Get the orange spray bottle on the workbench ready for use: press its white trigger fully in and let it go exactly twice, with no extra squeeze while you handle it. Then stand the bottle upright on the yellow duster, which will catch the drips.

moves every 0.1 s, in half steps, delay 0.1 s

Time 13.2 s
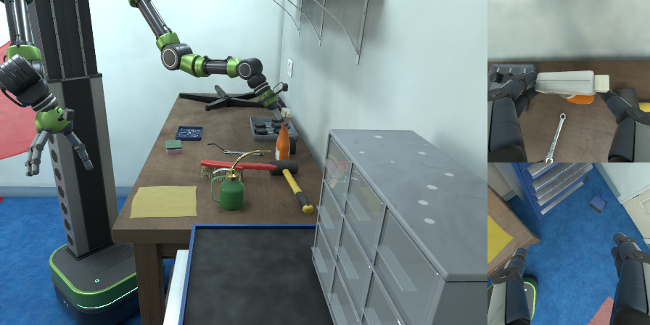C524 R387602457522588458448474418126t500425646i512574647m488574647e326565542 L538607598560571537513536408098t500557645i512441647m488443647e427559638

L466442484500504500500t500505500i500498500m500496500
L465438486498516500500i500504500
L468446494494528503500
L476456503493538503500
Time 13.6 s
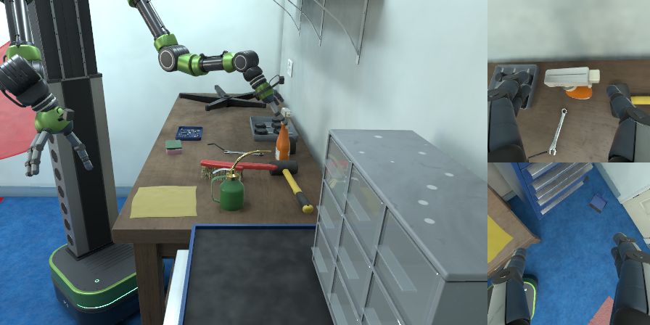C524 R387602457522588458448474418126t500425646i512574647m488574647e326565542 L533598596561572533508536407114t500566645i512435646m488435647e423562640

R499498504 L482462510493542503500m500501500
L485464515493544503500
L488468521491544504500
L493470528491544504500
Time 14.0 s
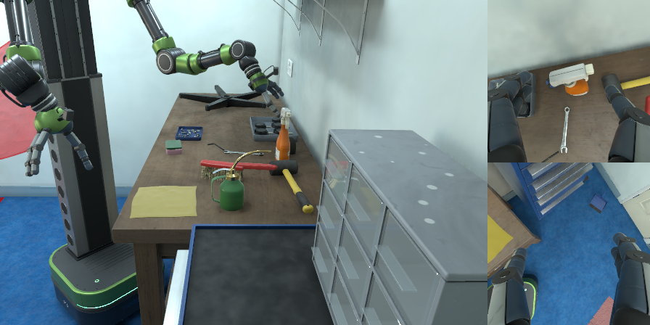C524 R387602457522588458448474418126t500425646i512574647m488574647e326565542 L530592597566574515485532406113t500566645i512436646m488436647e421564645

L496476533491544504500t500499500
L501482538493544503500
L504486540493544503500
L508494541493544505500
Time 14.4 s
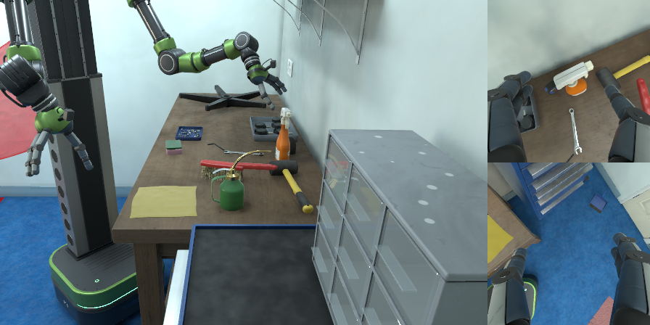C524 R387602457522588458448474418126t500425646i512574647m488574647e326565542 L529589600566575496464527411112t500565645i512436646m488436647e422565650

L512500539491544506500
L514512532491546504500
L517520523491544504500
L517526513493544503500
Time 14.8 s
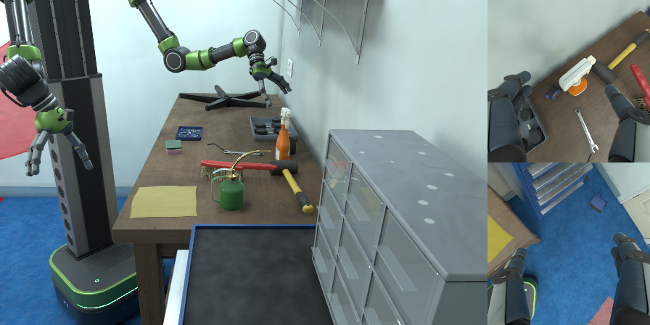C524 R387602457522588458448474418126t500425646i512574647m488574647e326565542 L531589607559576474439521424112t500565645i512436646m488436647e428562655

L517530505493544503500
L516530497493544503500
L515530495491544504500
L513528491493536503500
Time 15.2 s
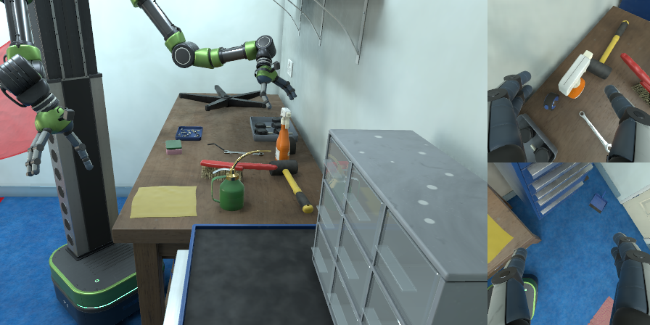C524 R387602457522588458448474418126t500425646i512574647m488574647e326565542 L535594607549576456421517441112t500565645i512436646m488436647e438556657

L511524492494528503500
L505516493
hold
L496500499500502500500
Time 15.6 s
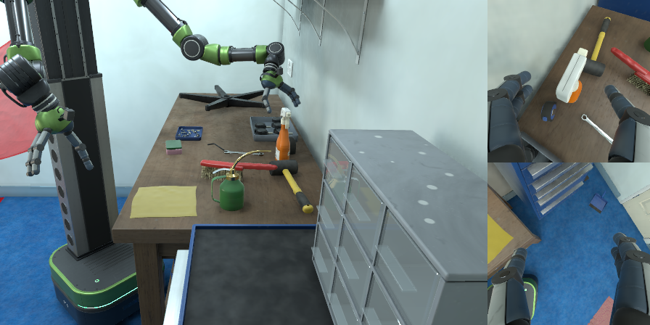C524 R387602457522588458448474418126t500425646i512574647m488574647e326565542 L537599605540575447412514454112t500565645i512436646m488436647e444550657

L496498501
hold
hold
hold
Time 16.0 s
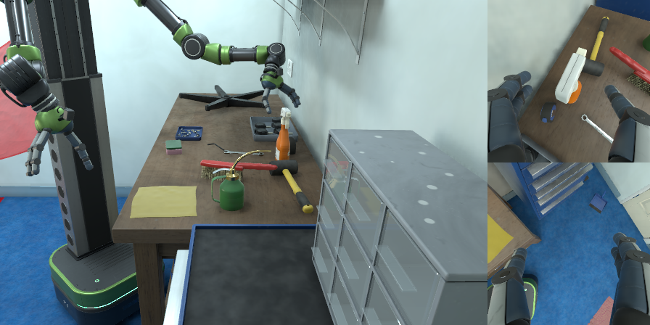C524 R387602457522588458448474418126t500425646i512574647m488574647e326565542 L536599605540575447412514454112t500565645i512436646m488436647e444549657

hold
L499504496t500495500i500505500m500504500
L502512491500502500500t500487500i500513500m500512500
L504518489
L506518489500504500500t500488500i500512500m500512500
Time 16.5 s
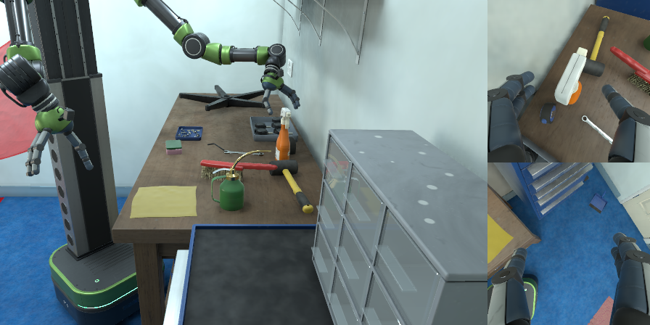C524 R387602457522588458448474418126t500425646i512574647m488574647e326565542 L537600604539575446412514455092t500555645i512446646m488445647e445548656

L503512493t500488500i500512500m500512500
Lt500487500i500513500m500512500
L498500500t500488500i500512500m500512500
Lt500488500i500512500m500512500
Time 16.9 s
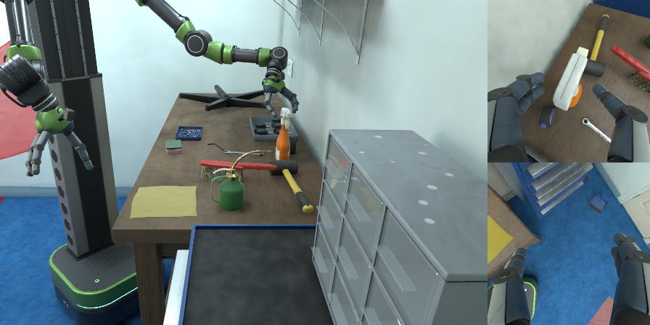C524 R387602457522588458448474418126t500425646i512574647m488574647e326565542 L538602603538575446411514456065t500541645i512459646m488458647e447546655

Lt500488500i500512500m500512500
Lt500488500i500512500m500512500
Lt500488500i500512500m500512500
Lt500488500i500512500m500512500
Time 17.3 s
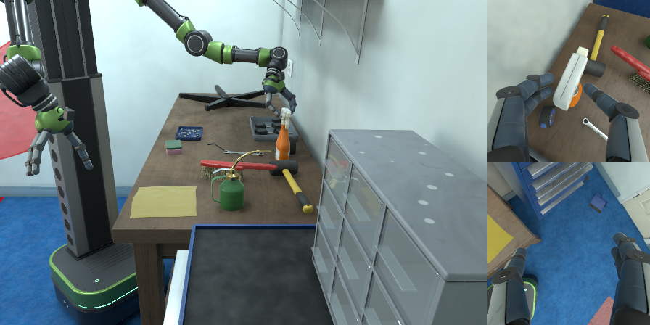C524 R387602457522588458448474418126t500425646i512574647m488574647e326565542 L538602603538575446411514456038t500527645i512473647m488471647e447546655

Lt500488500i500512500m500512500
Lt500489500i500512500m500512500
Lt500497498i500502499m500504498
Lt500485492i500509495m500513494
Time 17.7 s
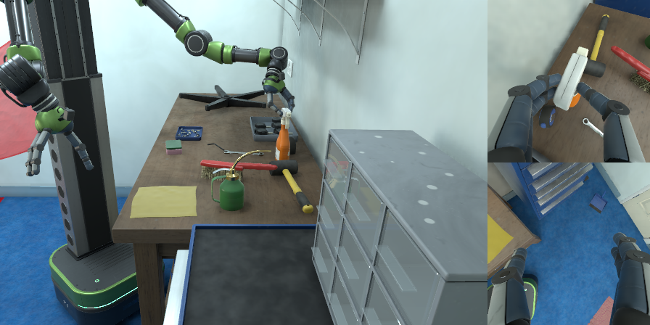C524 R387602457522588458448474418126t500425646i512574647m488574647e326565542 L538602603538575446411514456022t500520647i512482647m488479648e447546655

Lt500474485i500517491m500521490
Lt500471484i500520491m500523490
Lt500471485i500522491m500524490
R496498501 L496494501t500473486
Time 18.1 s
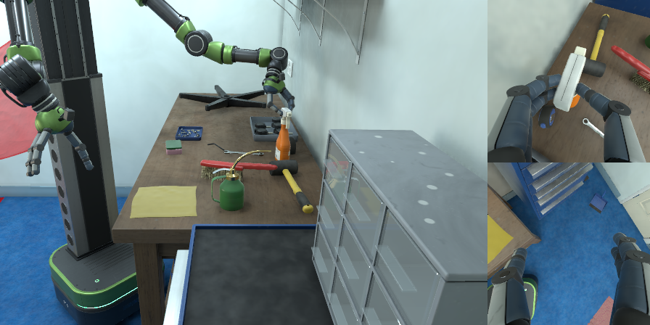C524 R387602457522588458448474418126t500425646i512574647m488574647e326565542 L538603603538575446411514456019t500517644i512483645m488480646e447546655

L496482501
L496464501
L494432499
L489406496
L475386485
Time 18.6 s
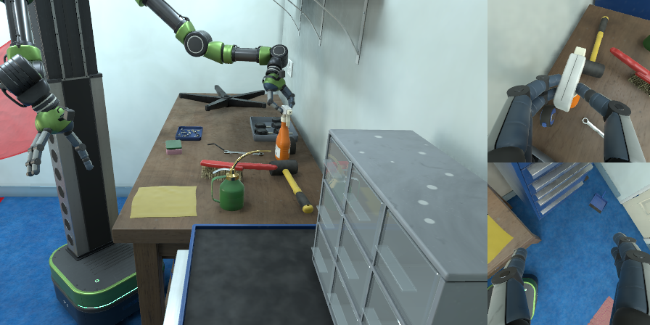C524 R387602457522588458448474418126t500425646i512574647m488574647e326565542 L538597603538575446411513456019t500517644i512483645m488480646e446547655

L455386468
L431406446
L413434427
L400464417
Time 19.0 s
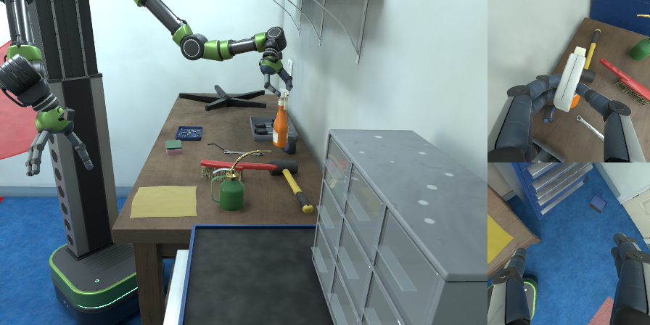C524 R387602457522588458448474418126t500425646i512574647m488574647e326565542 L531580597539575447411514456019t500517644i512483645m488480646e440553653

L395482412
L393492411
L393494411
L391496413
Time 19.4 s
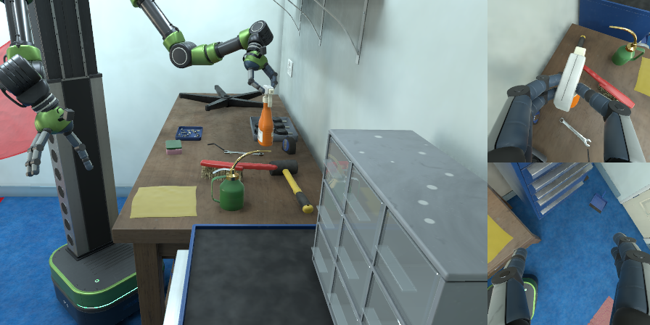C524 R387602457522588458448474418126t500425646i512574647m488574647e326565542 L514577582539575447412514456019t500517644i512483645m488480646e429560647

L392496415
L393496413
L393496413
L393496413
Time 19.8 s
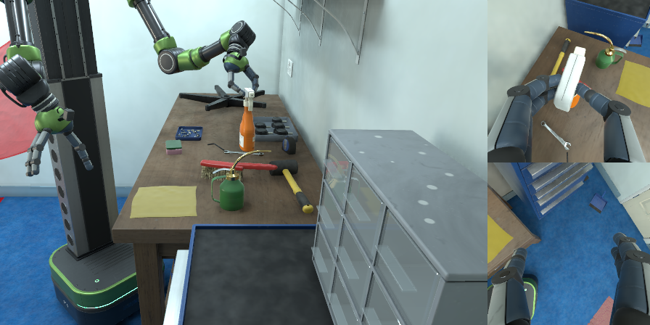C524 R387602457522588458448474418126t500425646i512574647m488574647e326565542 L496577567539575447412514455019t500517644i512483645m488480646e419565643

L393496413
L393496413
L394496415
L394494415
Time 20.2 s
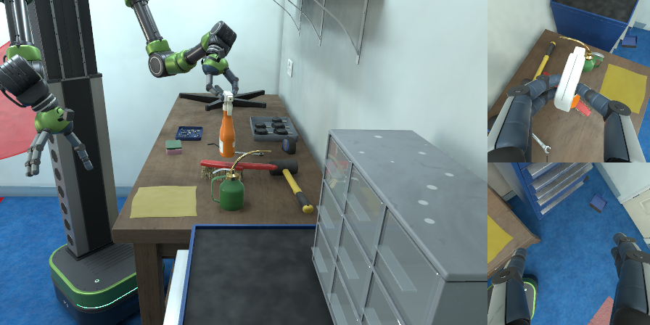C524 R387602457522588458448474418126t500425646i512574647m488574647e326565542 L479577552539575447412514456019t500517644i512483645m488480646e410567639

L394496415
L394494415
L394496415
L394496415
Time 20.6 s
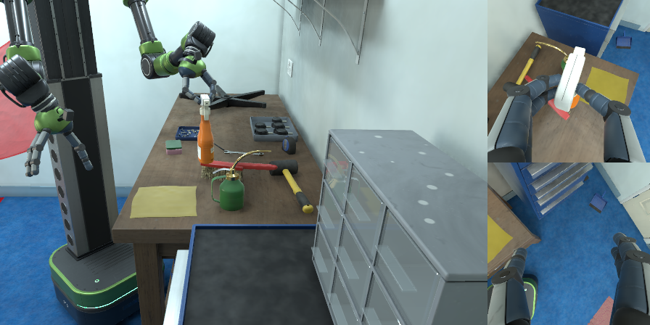C524 R387602457522588458448474418126t500425646i512574647m488574647e326565542 L462577537539575447412514456019t500517644i512483645m488480646e404568634

L396500414
L399514418
L406534425
L423560441
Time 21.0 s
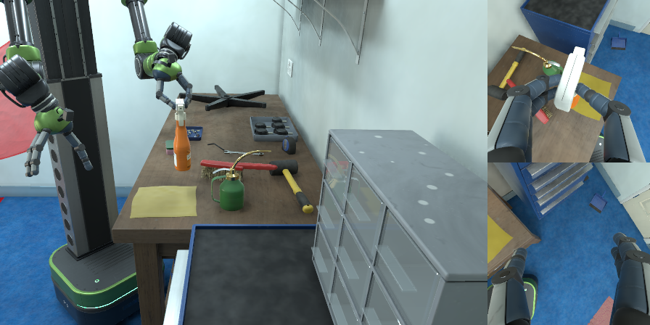C524 R387602457522588458448474418126t500425646i512574647m488574647e326565542 L447578523539575447412514456019t500517644i512483646m488480646e400567630

L445576460
L467576478
L484564493
L494538501
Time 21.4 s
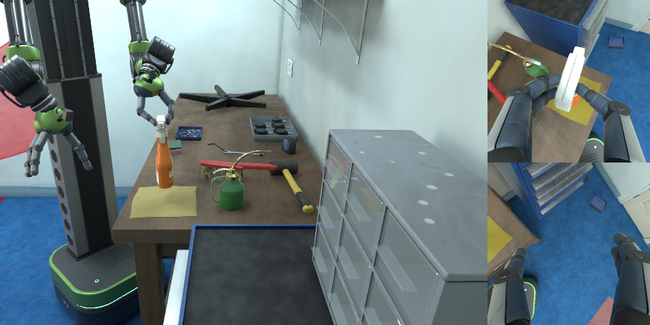C524 R387602457522588458448474418126t500425646i512574647m488574647e326565542 L436590514539575447411514456019t500517644i512483646m488480646e395568629

hold
L499502504
hold
hold
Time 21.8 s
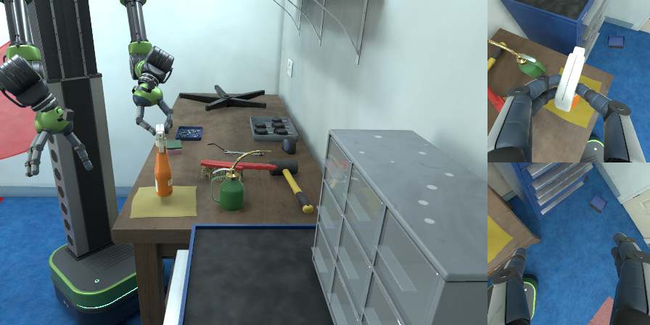C524 R387602457522588458448474418126t500425646i512574647m488574647e326565542 L435595514538575446411514456019t500517644i512483646m488480646e394568629

hold
hold
hold
L501496506
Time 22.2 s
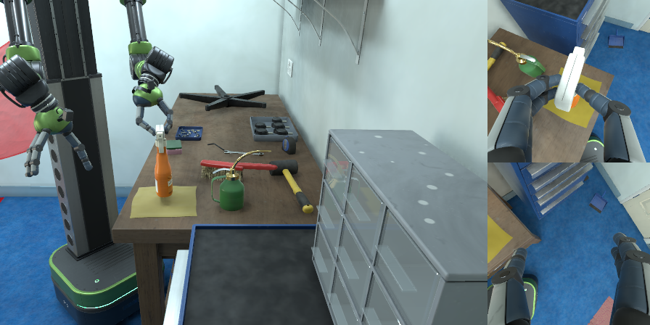C524 R387602457522588458448474418126t500425646i512574647m488574647e326565542 L435595514538575446411514456019t500517644i512483646m488480646e394568629

hold
hold
hold
L499502504498500500500
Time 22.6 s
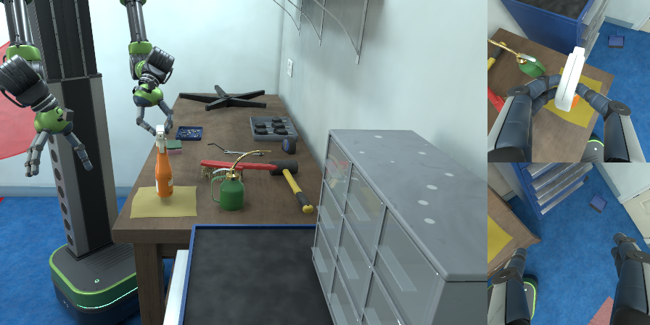C524 R387602457522588458448474418126t500425646i512574647m488574647e326565542 L435596514538575446411514456019t500517644i512483646m488480646e394568630

L499510504
L499520506496500501500
L499526506496500503500t500474487i500523490m500524490
L499526506
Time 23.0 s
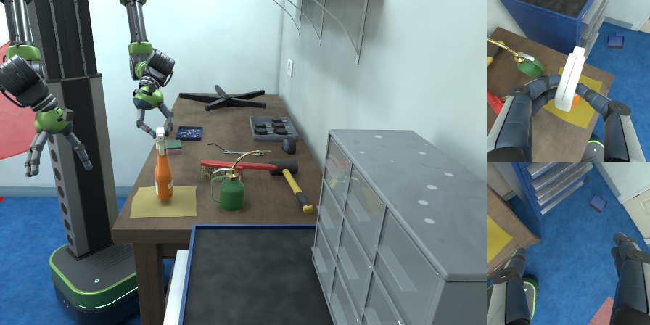C524 R387602457522588458448474418126t500425646i512574647m488574647e326565542 L435599514538575445411512456019t500517644i512483646m488480646e394569631

L499522504496500501500
L498514502
L498508502
hold
